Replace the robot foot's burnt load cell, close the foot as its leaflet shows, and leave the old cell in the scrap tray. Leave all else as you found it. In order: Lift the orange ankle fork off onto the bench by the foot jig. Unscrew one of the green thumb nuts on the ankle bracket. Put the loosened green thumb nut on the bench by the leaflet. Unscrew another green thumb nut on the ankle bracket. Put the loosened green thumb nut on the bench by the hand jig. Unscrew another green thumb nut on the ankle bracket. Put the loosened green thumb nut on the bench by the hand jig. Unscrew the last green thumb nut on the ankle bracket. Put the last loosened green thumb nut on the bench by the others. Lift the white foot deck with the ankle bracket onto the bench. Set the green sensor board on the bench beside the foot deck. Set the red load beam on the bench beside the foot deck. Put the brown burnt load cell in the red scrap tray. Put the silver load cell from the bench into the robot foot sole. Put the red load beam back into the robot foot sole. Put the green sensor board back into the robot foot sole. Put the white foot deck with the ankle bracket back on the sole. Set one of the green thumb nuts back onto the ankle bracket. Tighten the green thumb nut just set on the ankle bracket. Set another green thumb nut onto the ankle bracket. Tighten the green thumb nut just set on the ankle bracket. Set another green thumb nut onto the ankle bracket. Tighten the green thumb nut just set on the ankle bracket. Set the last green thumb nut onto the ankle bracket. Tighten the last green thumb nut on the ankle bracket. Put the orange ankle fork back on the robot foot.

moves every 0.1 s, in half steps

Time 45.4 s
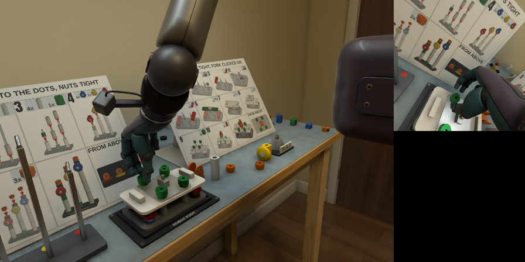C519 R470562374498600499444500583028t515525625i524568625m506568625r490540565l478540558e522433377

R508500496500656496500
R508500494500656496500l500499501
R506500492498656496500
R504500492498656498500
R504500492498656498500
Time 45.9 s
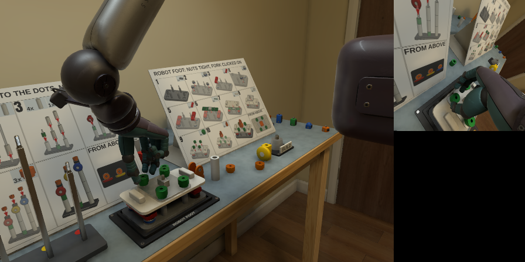C519 R471562374499600501547500588028t515525625i524568625m506568625r490540566l479539559e511443372

R502500494498656498500
R502500494496656498500
R500500496496656500500
R500500498498656500500
R500504498498654500500
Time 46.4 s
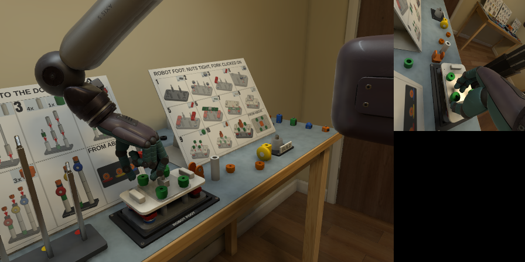C519 R471563373499600501600501499028t515525625i524568625m506568625r490540566l479539560e511455378

R500508500498642500500m501501500e555554571
R500508502498622500500e569556577
R500506502498582500500e557544559
R502504500498546502500
hold
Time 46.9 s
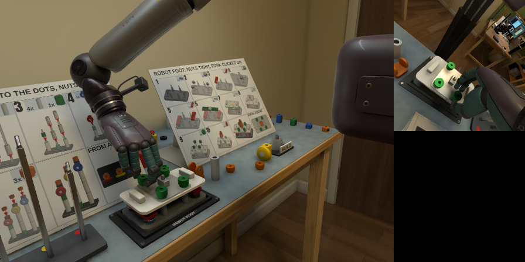C519 R471564374500600500573500431029t515525625i524568625m507569625r490540566l479539560e521463390

hold
hold
R502498500500500500500
Rt500506500i500496500m500495500
hold
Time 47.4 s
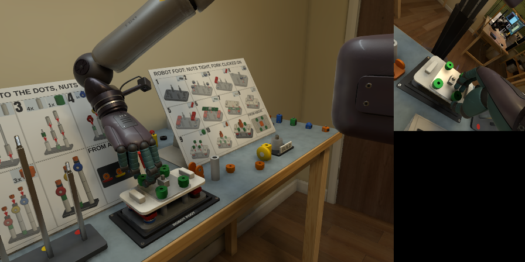C519 R471564373500600500571500429024t515527625i524566625m507567625r490540566l479539560e522464391

R502500500t500506500i500496500m500495500
Rt500501500i500496500m500496500
Rt501505498i500499500m499498499
Rt502516495i499495498m499494497r500500498l500501498
Rt503527490i498490497m499489495r500500497l501500497
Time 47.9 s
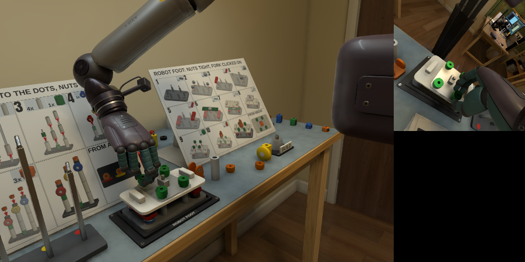C519 R470564374500600500571500429016t515531624i524562625m506562624r490540565l478539559e522464391

Rt504532486i498487495m499486493
R504498498500488500500t504532486i498487495r500500497l501501497
R502498496500468500500t504532486i498486495m500485494r500500497l501501498
R502498494500436500500t503531486m500486494l500500498
R504498494500402500500t503530487i498487495m500488494r500500497l500500498
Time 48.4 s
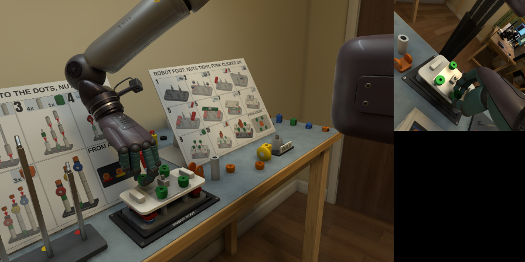C519 R470564373499600500584501445013t516533624i524562625m506560624r490540561l479540555e519464389

R504498496500376500500t502526490i498489496m499491496l500500498
R506498496500360500500t501523492i498491497m500493497r500501497l500501498
R506496498502354498500t500520493m500494498r500501497l500501498
R506496498502352498500t499518494i498492498m500495498
R506498500502352498500t499517494i499493498m500496498r499501498
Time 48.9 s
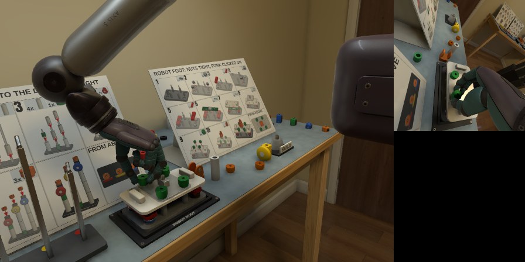C519 R470564373499600500593501537014t516532624i523562625m506560624r490541557l479541552e512458381

R508498500502352498500t499516495l500501499
R508498502502352500500r499501499
R506498502502350500500t499518494i499492497m500494498r500502499
R506498504502350500500t499519494
R504498502502350498500t500520493i499491497m499493497
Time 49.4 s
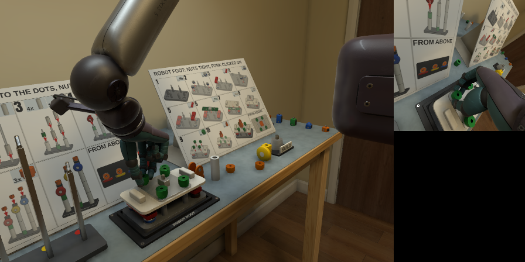C519 R471564374499600500516500599014t514532624i524561624m507561625r490543556l478542551e514445378

R504498502502352498500t501521493e552446519
R504498502502352500500
R504498502500352500500
R504498502500352500500e587474553
R502498502502352500500
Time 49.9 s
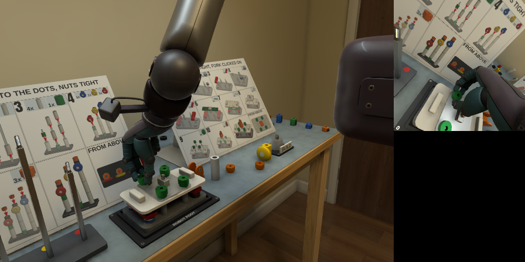C519 R470564374500600499424500565014t514532624i524561624m505560624r490543556l478542551e526436383

R502498500502352502500
R502498500502350502500
R502498500500350502500t502521493i498493498m501495498
R502498502502350502500
R502498504502352502500t503520494i498495499m500495499e577596567
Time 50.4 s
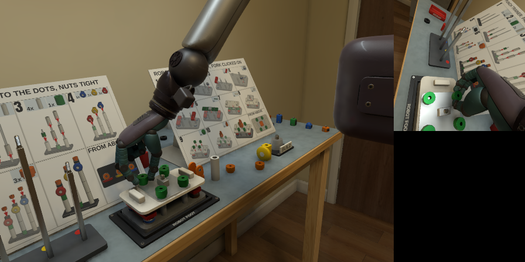C519 R470564373500600499405500469014t513531624i523560624m506560624r490543556l478542551e547442397

R502498504502352502500
R500498502500352502500t503518494m500496498
R500500500500352502500t501516495m500497499
R500500498500352500500t500514496i500495498m500498499
R502500498500360500500t499513496m500499500
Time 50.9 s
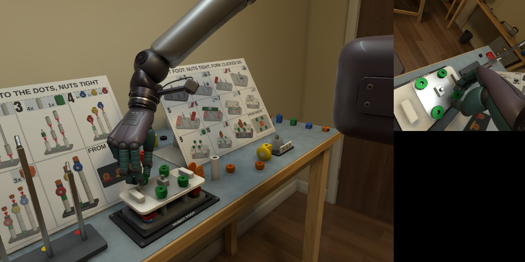C519 R470564374499600501477501403015t516531624i523562625m506560625r490543556l478542551e546459403

R504500498500374498500t498512496
R506498498498404498500t498513496m500498499
R506498498498440498500t499515495i499493498m500496498
Rt500517495i499492498m500495498
Rt501519494m500494498
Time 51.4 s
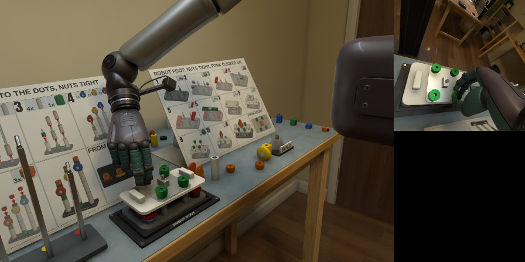C519 R470564374499600500528500404014t514532624i524561625m506561625r490543556l478542551e534465398

hold
Rt502518494i498492497
Rt501513496i498494498m500496498
R504498498502504500500t500504499i500498499m500499499
R504496498502512500500t500499500i501501500m500501500
R502492498500534500500t500497500i501503500m500503500
